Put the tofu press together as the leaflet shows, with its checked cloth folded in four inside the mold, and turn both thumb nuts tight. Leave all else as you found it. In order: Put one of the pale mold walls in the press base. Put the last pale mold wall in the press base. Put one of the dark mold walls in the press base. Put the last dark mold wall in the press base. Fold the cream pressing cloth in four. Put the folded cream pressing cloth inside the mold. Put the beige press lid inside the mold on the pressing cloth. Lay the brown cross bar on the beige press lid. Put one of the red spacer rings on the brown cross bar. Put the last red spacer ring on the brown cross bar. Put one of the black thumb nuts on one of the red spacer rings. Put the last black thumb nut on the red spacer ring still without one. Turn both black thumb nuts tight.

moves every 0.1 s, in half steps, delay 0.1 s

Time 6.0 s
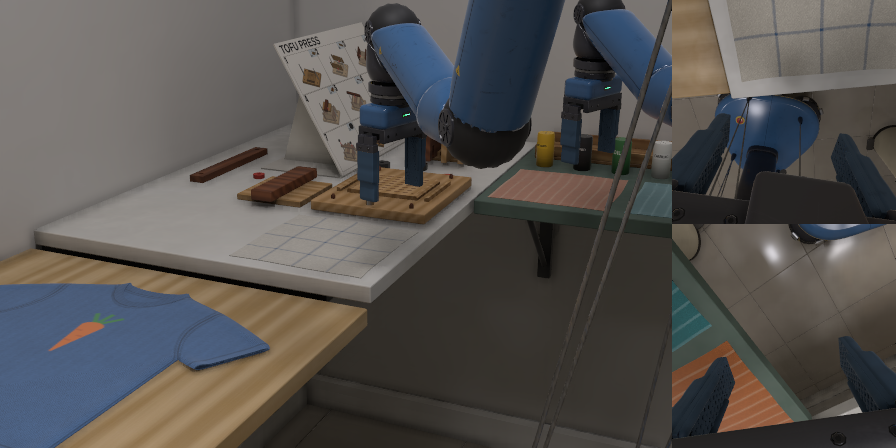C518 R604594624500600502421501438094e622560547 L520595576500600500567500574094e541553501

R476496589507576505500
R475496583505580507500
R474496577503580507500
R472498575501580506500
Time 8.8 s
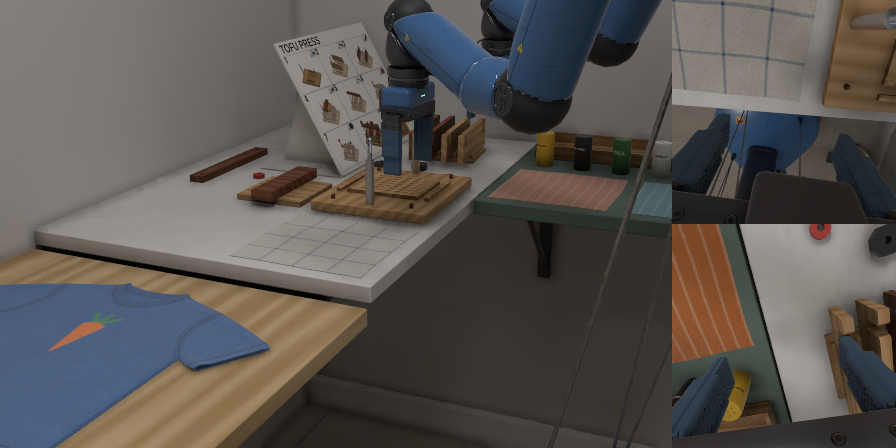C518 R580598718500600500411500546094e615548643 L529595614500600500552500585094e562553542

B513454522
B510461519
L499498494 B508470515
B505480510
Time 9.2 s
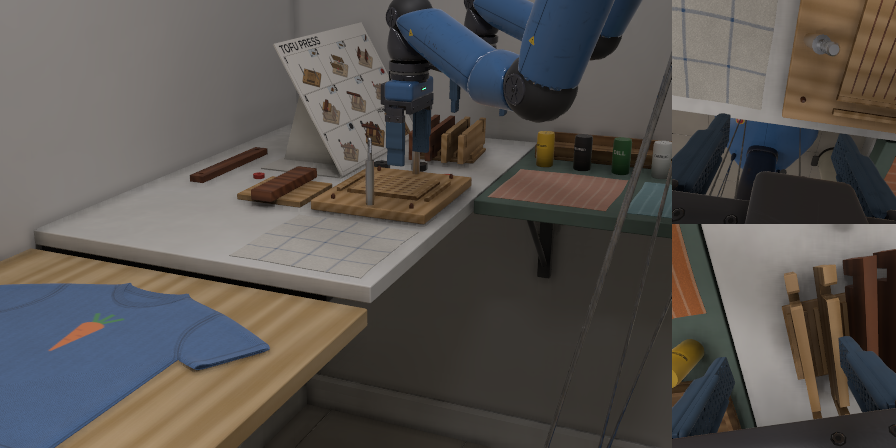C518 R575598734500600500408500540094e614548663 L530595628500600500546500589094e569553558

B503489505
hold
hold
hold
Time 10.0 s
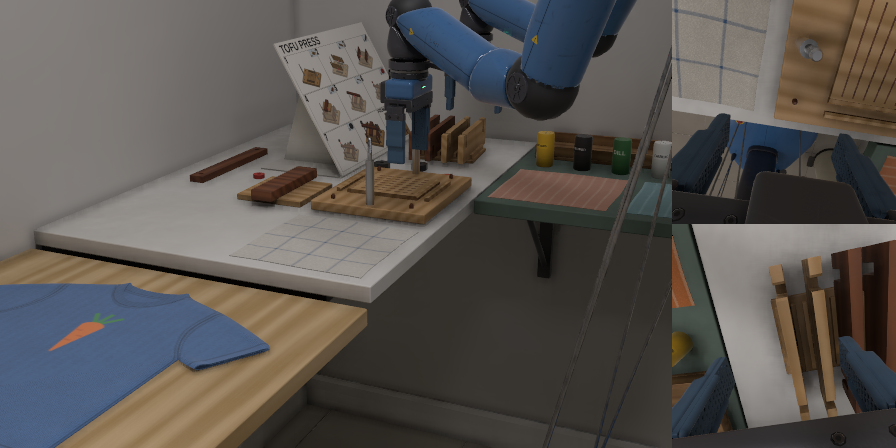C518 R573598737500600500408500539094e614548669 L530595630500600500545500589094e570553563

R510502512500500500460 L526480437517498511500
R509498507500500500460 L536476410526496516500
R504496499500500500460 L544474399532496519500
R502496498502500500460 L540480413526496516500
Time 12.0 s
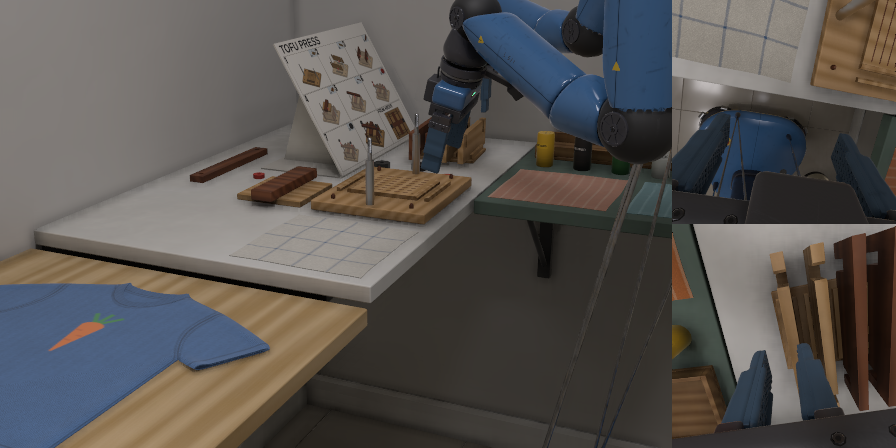C518 R575599739500600501408499539025e614548669 L541589604484596525543484589094e592560527

R486550500
R490548500
R496540499
R500532500
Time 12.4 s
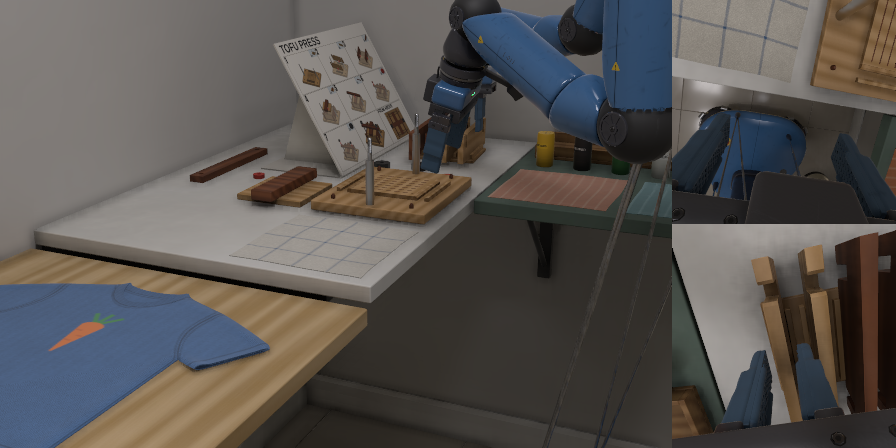C518 R572610739500600500408500539025e613547670 L541589604484596525543485589094e592560527

R500518500
hold
hold
R500500498498500500475
hold
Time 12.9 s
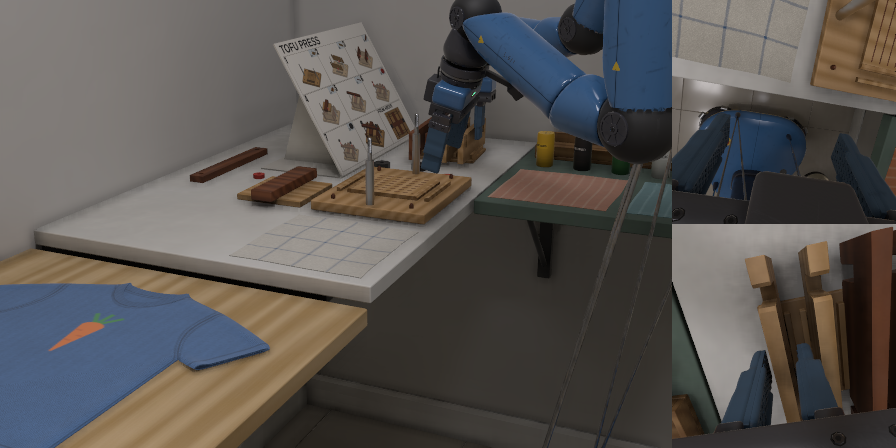C518 R572613739500600501408499539025e613547670 L541589604484596525543485589094e592560527

hold
hold
hold
hold
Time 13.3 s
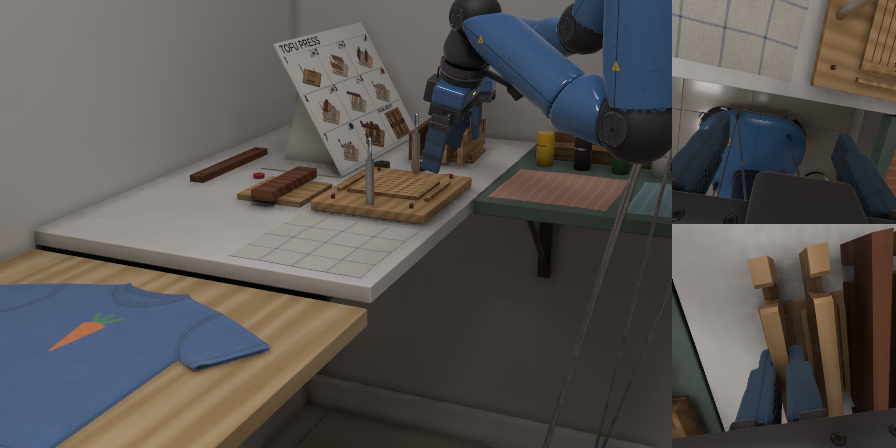C518 R572613739500600500408500539011e613547671 L541589604484596525543485589094e592560527

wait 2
R500474498
R497450491
R490450470
R480460444
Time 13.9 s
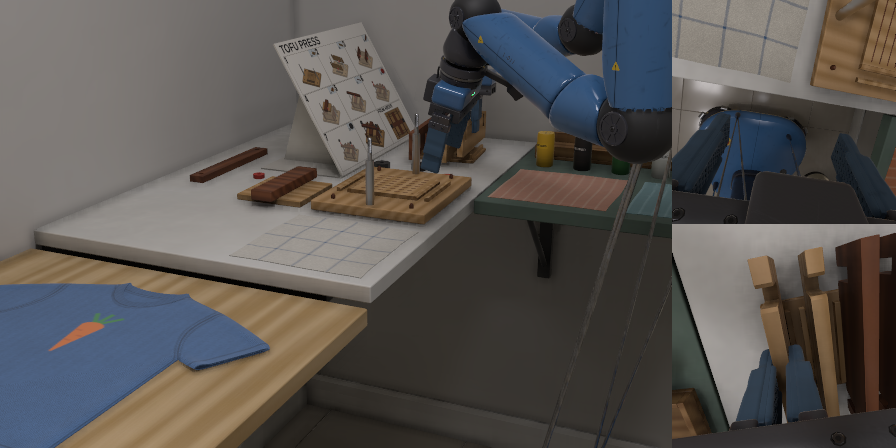C518 R572608738500600500408500539011e613547670 L541589604484596525543485589094e592560527

R468466418
R459472397500502500500
R457482384500504500500
R458488378498504500500
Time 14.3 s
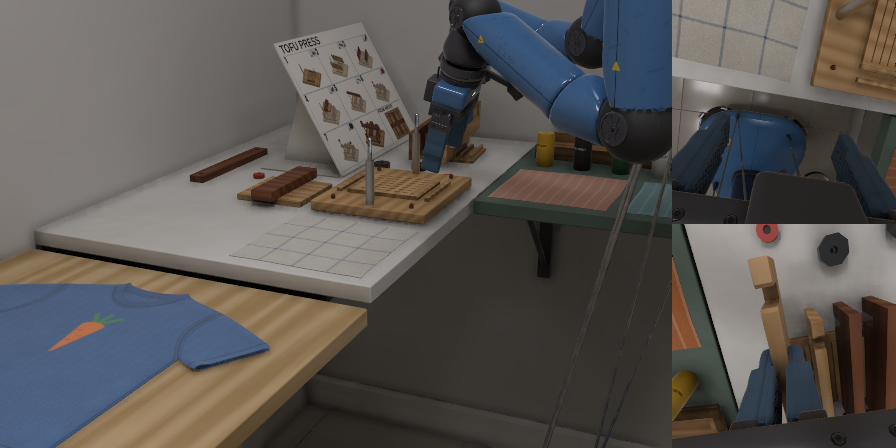C518 R565600721500600500408500539011e614552659 L541589604484596524543485589094e592560527

R458492376498504500500
R458492378498504500500
R457494380498504502500
R459498381498504502500
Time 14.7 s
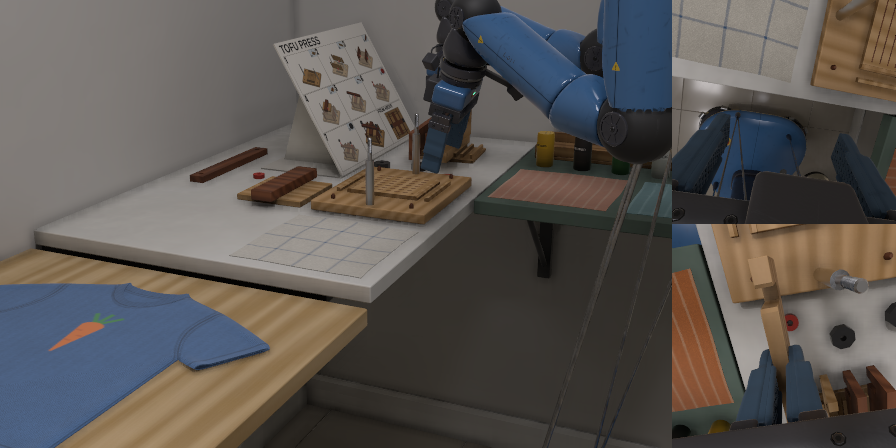C518 R556598694500600500409500542011e616556646 L541589604484596525543485589094e592560527

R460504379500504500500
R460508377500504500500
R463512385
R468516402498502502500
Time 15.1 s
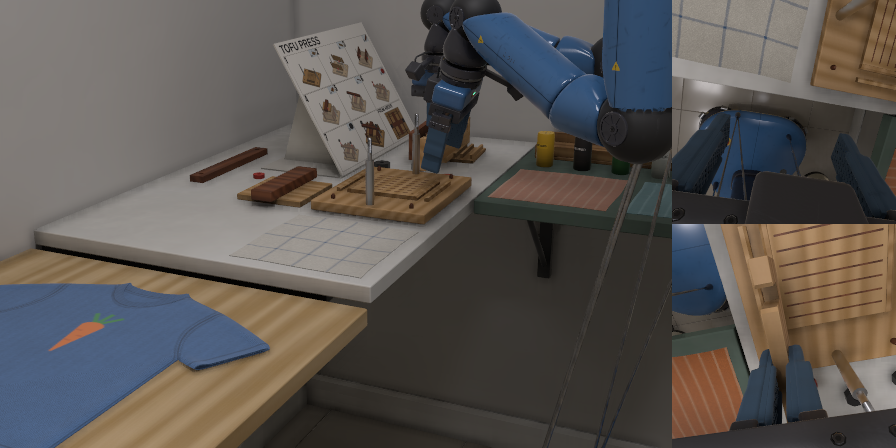C518 R546598668500600501411500545011e618558637 L541589604484596524543485589094e592560527

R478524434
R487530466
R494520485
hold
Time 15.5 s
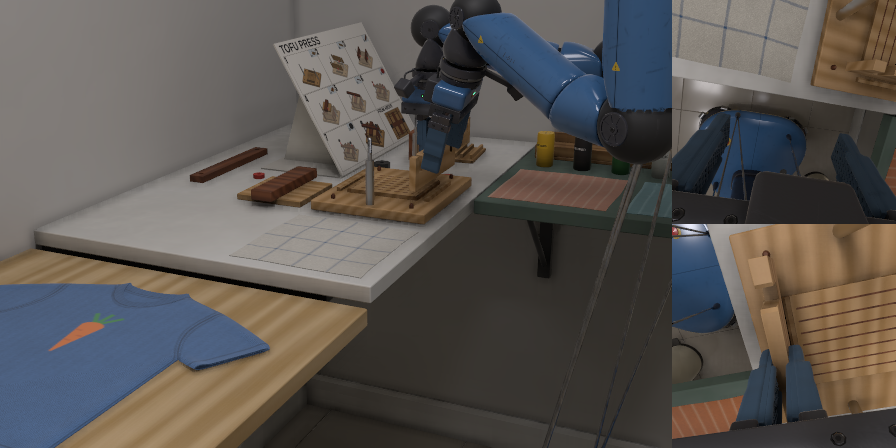C518 R541603652500600500411500546011e618558634 L541589604484596525543484589094e592560527

R500500500
hold
R500502500
R502512502500498500500
R503522505
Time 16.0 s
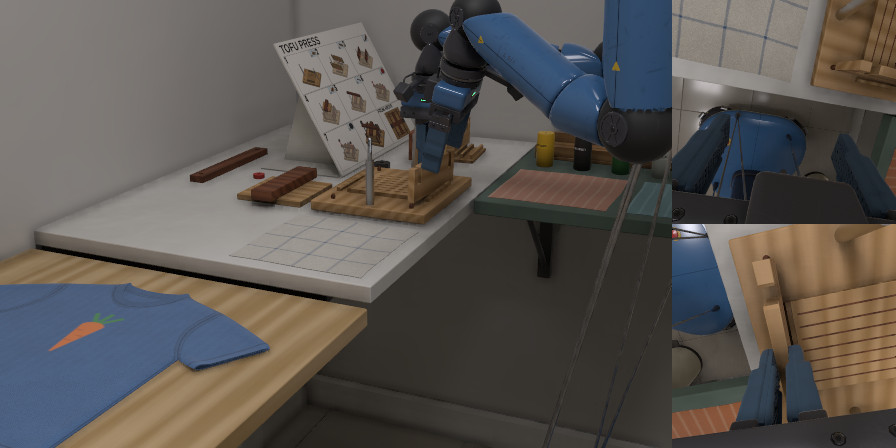C518 R541604652499600500411499546011e618558634 L541589604484596525543484589094e592560527

R503524505500498500500
R500522502
R498514500
R500508500
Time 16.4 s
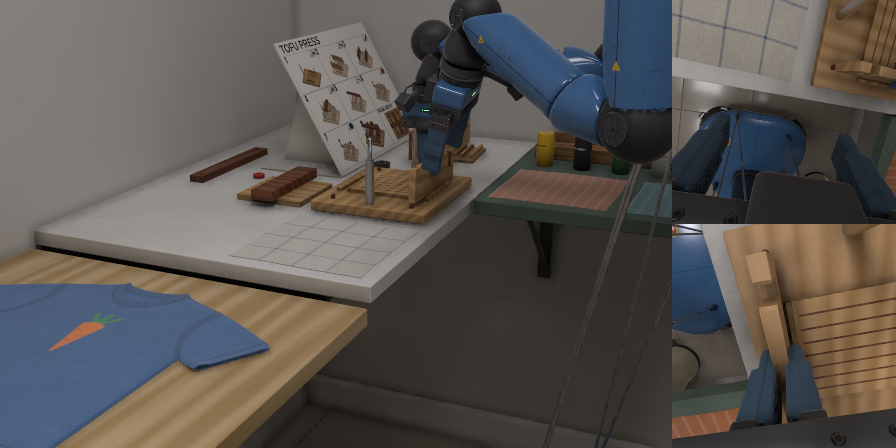C518 R541609653499600499410500544011e619558634 L541589604484596525543485589094e592560527

hold
hold
R500490502500500498500
R497474504
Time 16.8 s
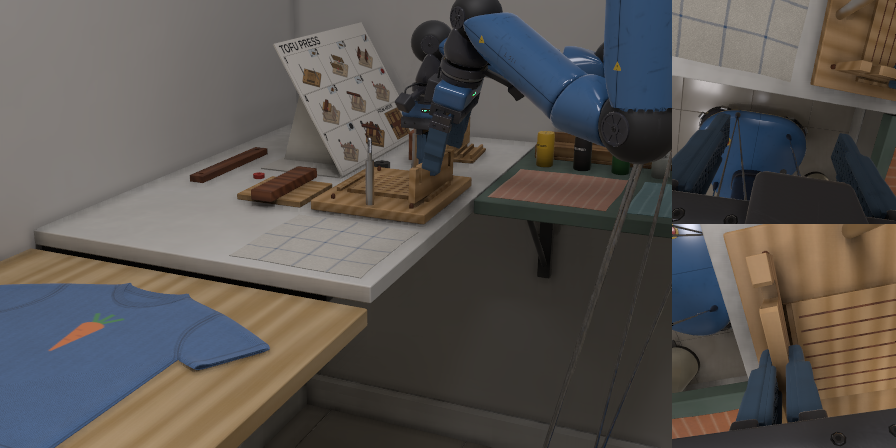C518 R541609652499600499410500544011e619558634 L541589604484596525543484589094e592560527

R498476502
R500490500
hold
hold
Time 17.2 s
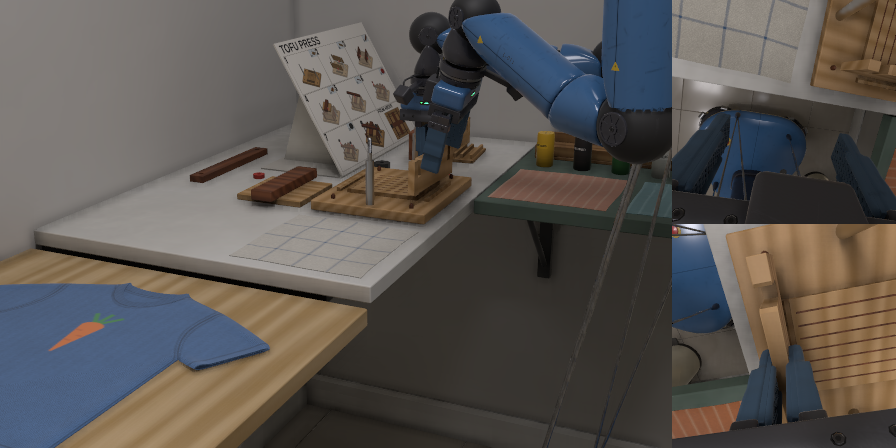C518 R541605653500600499410500544011e618558634 L541589604484596525543485589094e592560527

R502508500
R502520500
R502522500
R502518498
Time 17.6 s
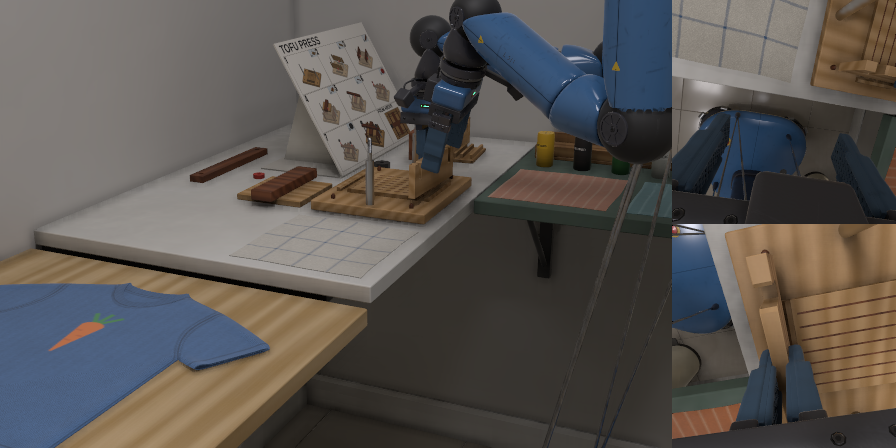C518 R541608653500600499410500544011e618558634 L541589604484596525543484589094e592560527

R500510498
R500508498
hold
hold
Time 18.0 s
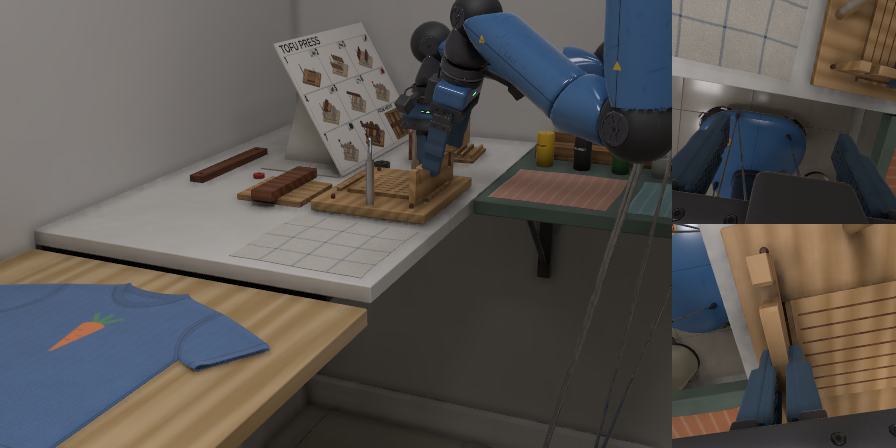C518 R542609653500600501410500544011e619558634 L541589604483595525543485589094e592560527

R500486498
R500470500
R500474500
hold
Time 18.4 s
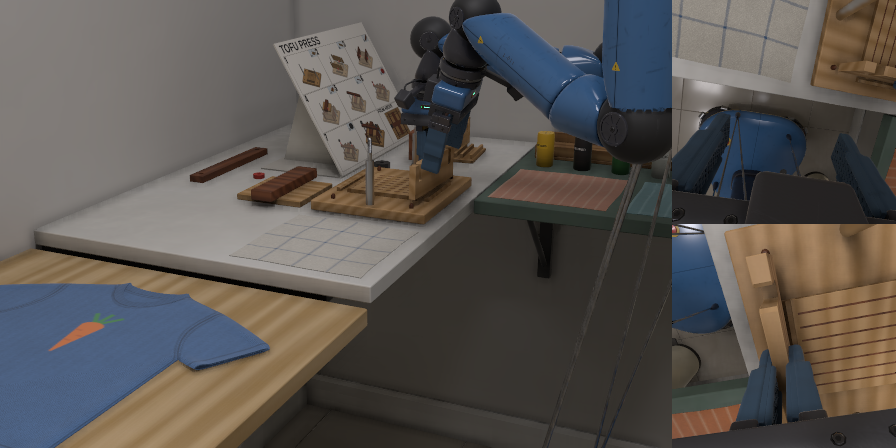C518 R541606653500600499410500544011e619558634 L541589604484596525543485589094e592560527

R500496500
hold
hold
hold
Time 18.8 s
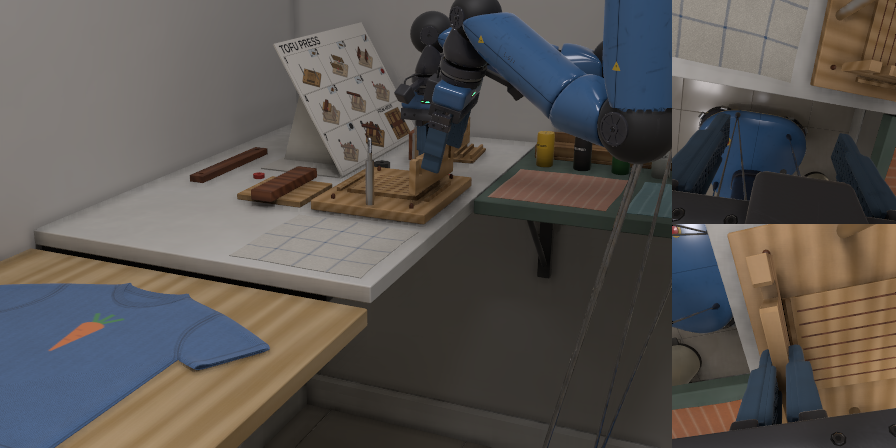C518 R541605653500600499410500544011e618558634 L541589604484596525543484589094e592560527

R500508500504500499500
R502516500507500497500
R502520500
R500520500502500498500
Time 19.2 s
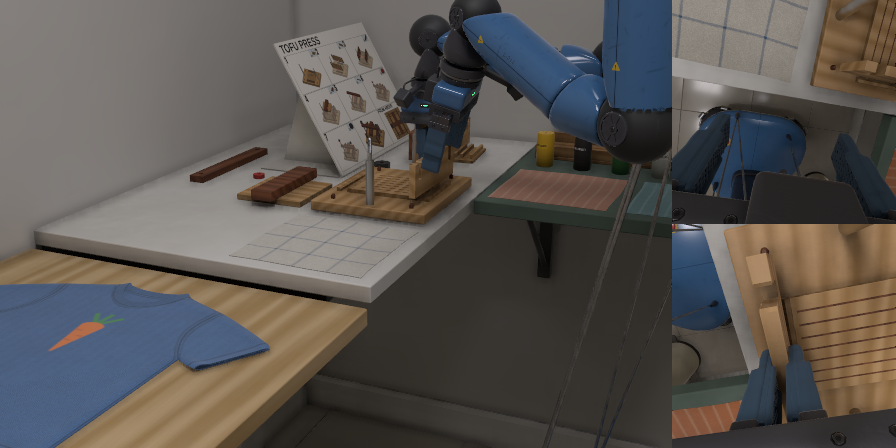C518 R542607653501600502410500544011e618558634 L541589604484596525543485589094e592560527

R500514500
hold
hold
R500498500500502502515
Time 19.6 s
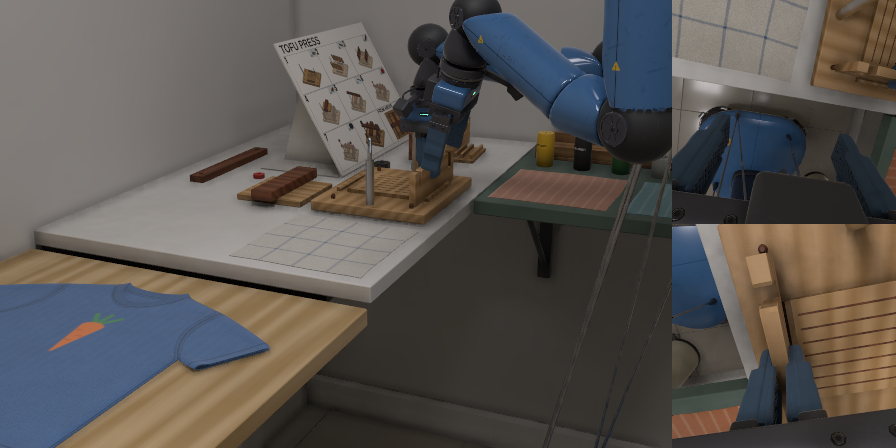C518 R542610653502600503410500544011e618558634 L541589604484596525543485589094e592560527

hold
R500498500500500500500
hold
R500500500
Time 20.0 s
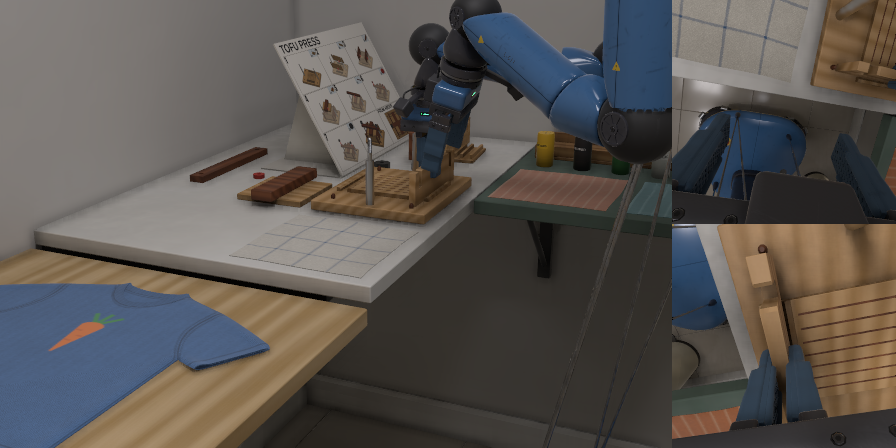C518 R542610653501600503411500545011e618558634 L541589604484596525543485589094e592560527

hold
R502496500
R500476502
R499456506
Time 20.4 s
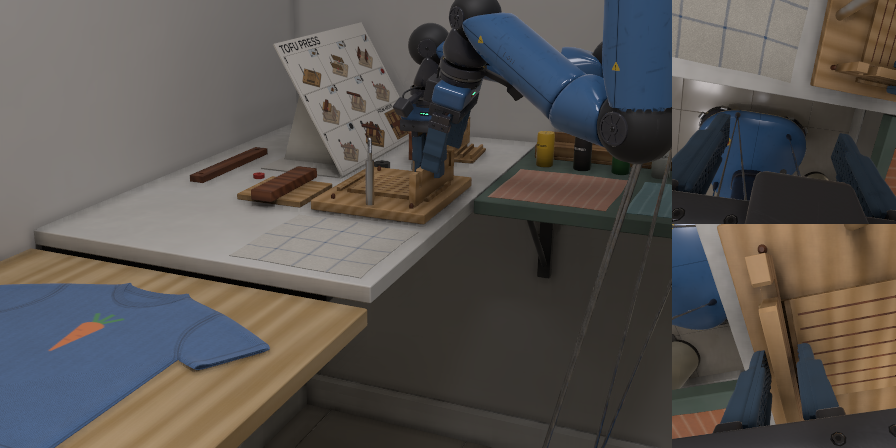C518 R542610653502600503411500545026e618558634 L541589604484596525543484589094e592560527

R504450517
R509454534500500500503
R516462567
R524470597500498500500
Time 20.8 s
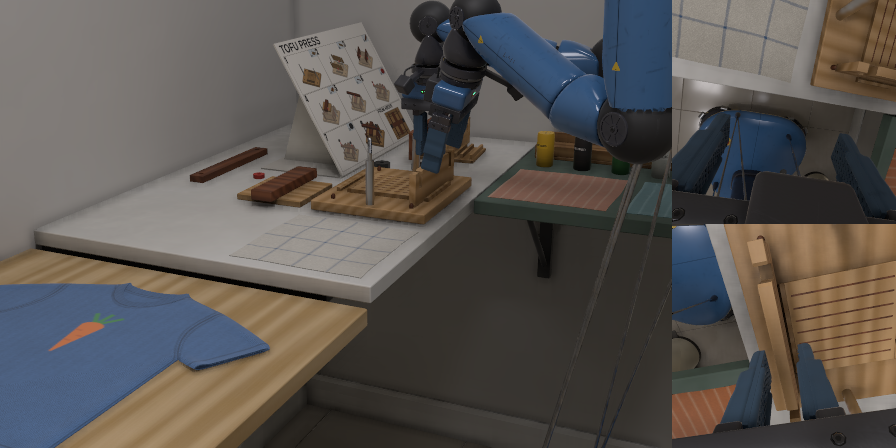C518 R542600657501600503411500545026e617558635 L541589604484596525543484589094e592560527

R527478613500496500500
R528484620500496500496
R530488624
R531490626500498500500
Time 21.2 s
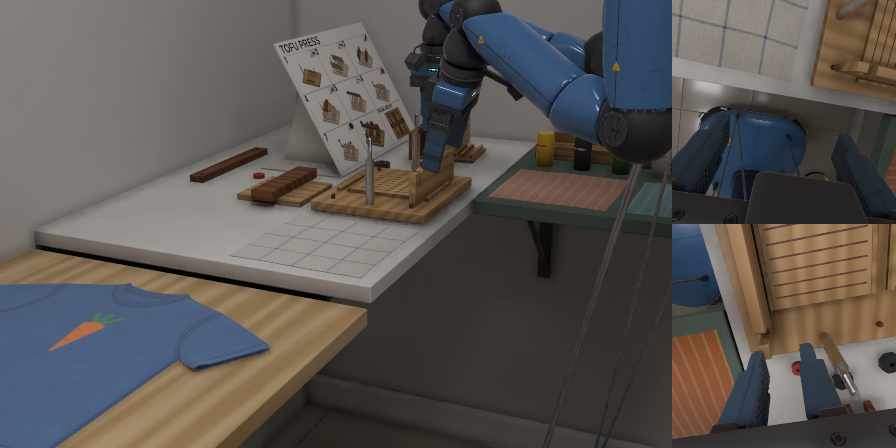C518 R548594681501600502410500543029e615557642 L541589604484596525543484589094e592560527

R531494626500496500506
R530498624500496500500
R530500624500496500500
R530502624500496500500
